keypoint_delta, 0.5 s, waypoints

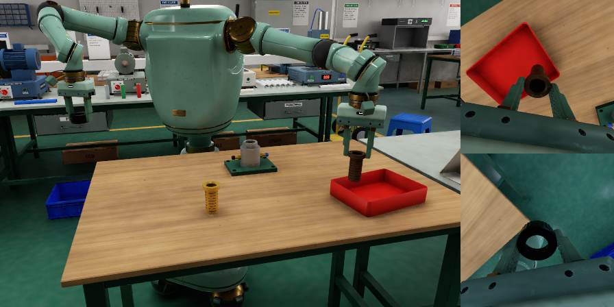R -504 282 1202, 0 100 0, -96 0 28, 58. L 323 310 895, 0 100 0, -91 0 41, 43. Base. Camera 1243, 0 33 95, 100 1 0

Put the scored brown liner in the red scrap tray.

R500500500489500503510500497 L499551498511499495491499504 B500500500
